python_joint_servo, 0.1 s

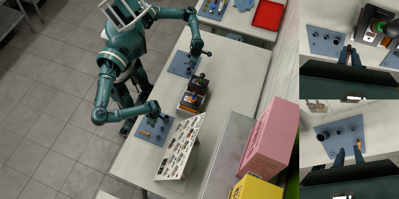R joints 64 76 -79 120 -103 80 44, 361 -333 136, 0 0 -100, 0 -100 0, 28. L joints 74 37 -76 105 -101 97 65, 444 140 197, 0 0 -100, 1 -100 0, 14. Torso joints 461. Base. Camera 664 -1018 1679, -22 46 -86, 91 41 -2
right.servo_j([1.113, 1.329, -1.382, 2.094, -1.795, 1.401, 0.775])
right.gripper.move(0.028)
left.servo_j([1.295, 0.652, -1.323, 1.824, -1.764, 1.699, 1.138])
left.gripper.move(0.014)
torso.move(0.461)
base.move(0.000, 0.000, 0.000)

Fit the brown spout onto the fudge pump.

right.servo_j([1.040, 1.407, -1.415, 2.079, -1.832, 1.291, 0.703])
left.servo_j([1.306, 0.533, -1.338, 1.715, -1.787, 1.694, 1.147])
left.gripper.move(0.000)
